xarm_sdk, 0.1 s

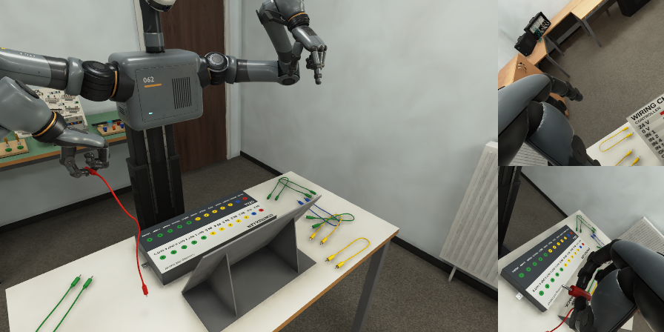R 404 -338 415, 0 0 -100, -14 99 0, 1, tips 18 33 107, 25 56 109, 6 45 65, -13 42 58. L 517 252 595, 0 0 -100, -100 0 0, 71, tips 17 13 122, 29 -105 124, 6 -44 75, -13 -40 67. Base. Camera 1103 -447 763, -68 57 -46, 63 77 2
right.set_servo_cartesian([403.6, -338.1, 415.3, -180.0, -0.1, -171.9])
right.set_gripper_position(8)
right.move_thumb(17.7, 33.0, 107.5)
right.move_index(24.8, 55.9, 108.5)
right.move_middle(5.6, 44.8, 65.4)
right.move_ring(-13.5, 42.5, 58.2)
left.set_servo_cartesian([516.9, 252.4, 594.6, 180.0, 0.0, -90.0])
left.set_gripper_position(628)
left.move_thumb(16.8, 13.0, 121.8)
left.move_index(29.0, -104.9, 123.5)
left.move_middle(5.6, -43.9, 74.9)
left.move_ring(-13.1, -39.8, 67.0)
base.move(0.0, 0.0, 0.0)

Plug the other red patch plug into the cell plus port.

right.set_servo_cartesian([403.8, -338.0, 415.5, -180.0, -0.1, -171.9])
right.set_gripper_position(0)
right.move_thumb(19.0, 37.1, 106.1)
right.move_index(24.8, 52.7, 106.9)
right.move_middle(5.6, 44.3, 65.8)
right.move_ring(-13.4, 42.6, 58.2)
left.set_servo_cartesian([517.0, 252.5, 594.7, 180.0, 0.0, -90.0])
left.set_gripper_position(626)
left.move_thumb(16.8, 12.6, 122.0)
left.move_index(29.1, -105.0, 123.5)
left.move_middle(5.6, -44.2, 74.9)
left.move_ring(-13.0, -39.8, 66.9)
